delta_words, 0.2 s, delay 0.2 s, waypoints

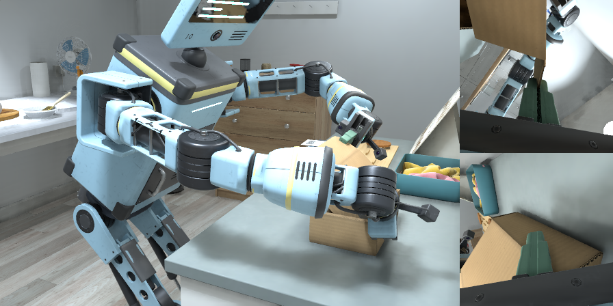R 330 384 870, 42 57 71, -10 80 -59, 0. L 276 266 1070, -50 0 -86, 39 -89 -23, 2. Base. Camera 447, 0 27 96, 100 -1 0

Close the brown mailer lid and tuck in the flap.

R left 1 away 1 tipaway 0 open 4 L left 12 down 24 away 6 tipnear 7 tipright 13 open 1 B500500500
